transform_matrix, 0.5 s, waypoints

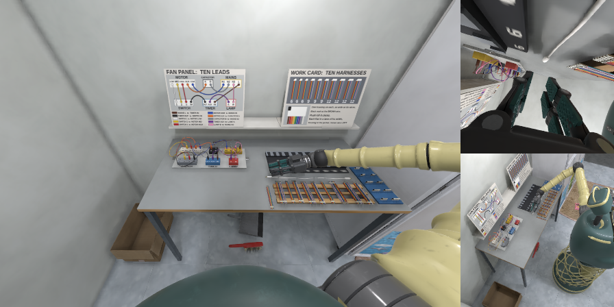R 591 -414 65, 29 90 -33, -95 31 1, 28. Base. Head -18 40. Camera 131 -27 638, 73 -24 -64, -31 -95 0
matrix: -0.108 -0.951 0.291 0.591 -0.308 0.310 0.899 -0.414 -0.945 0.007 -0.327 0.065; gripper: 0.028
base: 0.000 0.000 0.000
head: -0.315 0.699

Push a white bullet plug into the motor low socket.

matrix: -0.116 -0.942 0.314 0.590 -0.305 0.335 0.892 -0.410 -0.945 0.008 -0.326 0.032; gripper: 0.021
base: 0.000 0.000 -0.001
head: -0.312 0.699
